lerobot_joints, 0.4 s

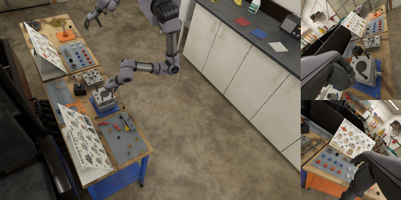R joints -47 66 120 11 -33 57, 337 -440 236, 0 0 -100, 100 0 0, 96, tips 15 -12 123, 26 105 124, 5 106 125, -16 106 122, -40 102 103. L joints -15 13 122 31 -75 -31, 374 252 201, 0 0 -100, -79 61 0, 5, tips 15 -37 124, 21 -55 125, 5 -58 125, -12 -42 56, -28 -39 51. Torso joints 694. Base. Camera 566 1137 1256, -30 -55 -78, -92 38 9
{"right_j1.pos": -46.5, "right_j2.pos": 65.9, "right_j3.pos": 120.0, "right_j4.pos": 10.8, "right_j5.pos": -33.2, "right_j6.pos": 56.6, "right_grip.pos": 100, "right_thumb_x.pos": 15.0, "right_thumb_y.pos": -12.0, "right_thumb_z.pos": 123.1, "right_index_x.pos": 25.9, "right_index_y.pos": 105.4, "right_index_z.pos": 124.4, "right_middle_x.pos": 5.0, "right_middle_y.pos": 106.2, "right_middle_z.pos": 125.3, "right_ring_x.pos": -16.1, "right_ring_y.pos": 106.2, "right_ring_z.pos": 121.7, "right_little_x.pos": -39.7, "right_little_y.pos": 102.0, "right_little_z.pos": 103.2, "left_j1.pos": -14.6, "left_j2.pos": 12.7, "left_j3.pos": 121.9, "left_j4.pos": 31.3, "left_j5.pos": -74.5, "left_j6.pos": -30.7, "left_grip.pos": 5, "left_thumb_x.pos": 14.8, "left_thumb_y.pos": -37.0, "left_thumb_z.pos": 123.7, "left_index_x.pos": 21.2, "left_index_y.pos": -55.5, "left_index_z.pos": 125.0, "left_middle_x.pos": 5.0, "left_middle_y.pos": -58.1, "left_middle_z.pos": 124.8, "left_ring_x.pos": -11.7, "left_ring_y.pos": -42.3, "left_ring_z.pos": 55.9, "left_little_x.pos": -27.6, "left_little_y.pos": -39.5, "left_little_z.pos": 50.9, "t1.pos": 693.5, "forward.pos": 0.0, "left.pos": 0.0, "turn_left.pos": 0.0}

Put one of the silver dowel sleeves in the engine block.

{"right_j1.pos": -46.5, "right_j2.pos": 65.9, "right_j3.pos": 120.0, "right_j4.pos": 10.9, "right_j5.pos": -33.1, "right_j6.pos": 56.5, "right_grip.pos": 100, "right_thumb_x.pos": 15.0, "right_thumb_y.pos": -11.9, "right_thumb_z.pos": 123.1, "right_index_x.pos": 25.9, "right_index_y.pos": 105.4, "right_index_z.pos": 124.4, "right_middle_x.pos": 5.0, "right_middle_y.pos": 106.2, "right_middle_z.pos": 125.3, "right_ring_x.pos": -16.1, "right_ring_y.pos": 106.2, "right_ring_z.pos": 121.8, "right_little_x.pos": -39.7, "right_little_y.pos": 102.0, "right_little_z.pos": 103.2, "left_j1.pos": -13.5, "left_j2.pos": 6.8, "left_j3.pos": 121.3, "left_j4.pos": 28.8, "left_j5.pos": -77.7, "left_j6.pos": -36.6, "left_grip.pos": 0, "left_thumb_x.pos": 16.1, "left_thumb_y.pos": -51.3, "left_thumb_z.pos": 118.6, "left_index_x.pos": 20.3, "left_index_y.pos": -48.6, "left_index_z.pos": 122.7, "left_middle_x.pos": 5.0, "left_middle_y.pos": -50.3, "left_middle_z.pos": 121.1, "left_ring_x.pos": -11.6, "left_ring_y.pos": -42.4, "left_ring_z.pos": 55.8, "left_little_x.pos": -27.3, "left_little_y.pos": -39.2, "left_little_z.pos": 51.7, "t1.pos": 693.6, "forward.pos": -0.1, "left.pos": 0.1, "turn_left.pos": 0.0}
